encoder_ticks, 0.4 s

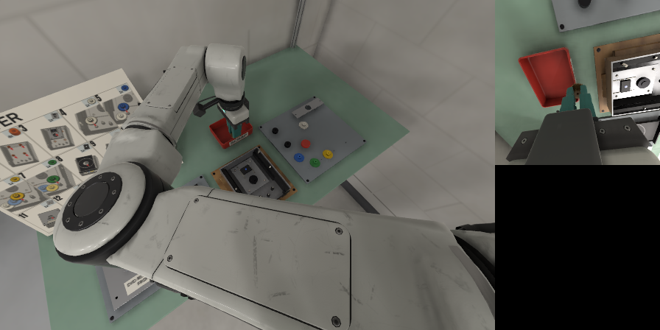R joints -49 75 97 91 -75 -84 46, 805 -4 71, -1 0 -100, -100 1 1, 13. Torso joints 510. Base. Head -34 64. Camera 493 160 542, 36 -25 -90, -57 -82 0
1493,2900,3152,3089,1196,1094,2575,13,510,0,0,2048,1656,2777

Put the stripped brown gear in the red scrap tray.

1573,2876,3139,2945,1206,1125,2634,8,512,0,0,2048,1656,2777
